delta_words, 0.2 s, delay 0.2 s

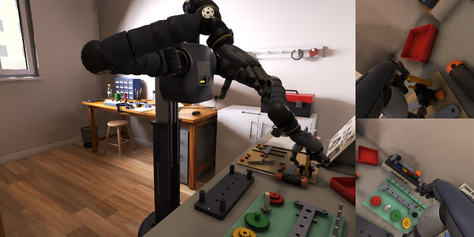R 171 74 574, 0 100 0, 81 0 -59, 96, tips 15 -12 123, 21 106 124, 4 106 125, -13 107 122, -28 104 102. L 473 347 741, 18 97 17, -79 4 61, 34, tips 16 -11 117, 16 -78 109, 6 -44 74, -10 -40 66, -21 -39 60. Base. Camera 388, 0 22 97, 100 0 0

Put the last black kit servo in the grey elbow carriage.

R right 0t500500500 L down 7 tipaway 0 close 3t499496492i501502498m500500500r500499500l500499499 B500500500
